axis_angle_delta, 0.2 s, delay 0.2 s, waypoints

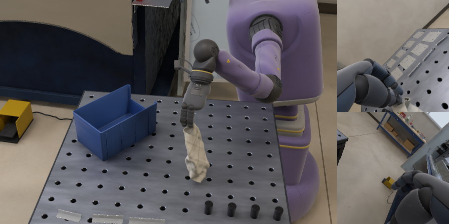R 412 37 1049, 0 0 -100, 100 0 0, 83, tips 17 -11 104, 26 92 107, 7 92 107. L 327 799 1013, 2 7 -100, -7 -99 -7, 0, tips 18 -35 107, 26 -45 108, 7 -45 108. Camera 217 1809 1815, 13 -79 -60, -98 -18 2

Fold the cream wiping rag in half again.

right position: 0.0 0.0 0.0; rotation: 0.78 -0.62 0.00 0.1
left position: -2.2 1.8 6.1; rotation: 0.44 0.00 0.90 5.5; thumb: 0.0 -1.0 -0.4; index: 0.0 0.6 -0.3; middle: 0.0 0.5 -0.2
